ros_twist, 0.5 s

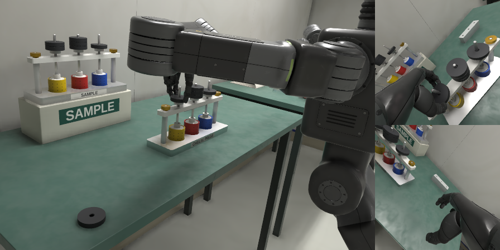R 340 -352 1032, 2 0 -100, 97 23 2, 75, tips 15 2 124, 24 92 125, 6 92 125, -10 40 66, -21 39 60. L 467 100 1018, 1 0 -100, -96 28 -1, 49, tips 15 -14 124, 24 -77 125, 6 -78 125, -10 -43 56, -22 -42 50. Base. Camera -119 847 1272, 55 -76 -35, -79 -61 9

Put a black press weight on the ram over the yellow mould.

right_twist: {linear: {x: 0.000, y: 0.000, z: 0.000}, angular: {x: 0.00, y: 0.00, z: 0.00}}
right_gripper: {position: 0.076}
right_thumb: {thumb_x: 0.000, thumb_y: 0.000, thumb_z: 0.000}
right_index: {index_x: 0.000, index_y: 0.000, index_z: 0.000}
right_middle: {middle_x: 0.000, middle_y: 0.000, middle_z: 0.000}
right_ring: {ring_x: 0.000, ring_y: 0.000, ring_z: 0.000}
right_little: {little_x: 0.000, little_y: 0.000, little_z: 0.000}
left_twist: {linear: {x: -0.001, y: 0.001, z: -0.001}, angular: {x: 0.00, y: 0.00, z: 0.00}}
left_gripper: {position: 0.072}
left_thumb: {thumb_x: -0.001, thumb_y: 0.043, thumb_z: 0.002}
left_index: {index_x: 0.002, index_y: -0.038, index_z: 0.001}
left_middle: {middle_x: -0.001, middle_y: -0.038, middle_z: 0.002}
left_ring: {ring_x: 0.001, ring_y: 0.003, ring_z: 0.011}
left_little: {little_x: -0.002, little_y: 0.002, little_z: 0.009}
cmd_vel: {linear: {x: 0.000, y: 0.000}, angular: {z: 0.000}}
